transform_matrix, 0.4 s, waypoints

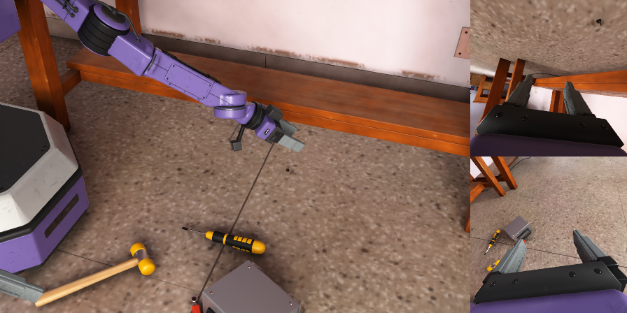R 529 -423 397, 77 29 -57, 34 -94 -1, 94. L 722 376 203, 71 39 -58, -49 87 -2, 63. Camera 937 -729 1029, -25 74 -62, 94 33 1
right matrix: 0.538 0.339 0.772 0.529 0.183 -0.941 0.285 -0.423 0.823 -0.012 -0.569 0.397; gripper: 0.094
left matrix: -0.502 -0.490 0.712 0.722 -0.300 0.872 0.388 0.376 -0.811 -0.019 -0.585 0.203; gripper: 0.063

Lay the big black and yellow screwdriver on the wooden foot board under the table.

right matrix: 0.538 0.339 0.771 0.529 0.184 -0.941 0.285 -0.423 0.823 -0.012 -0.569 0.397
left matrix: -0.233 -0.779 0.582 0.708 -0.838 0.465 0.286 0.348 -0.493 -0.421 -0.761 0.197
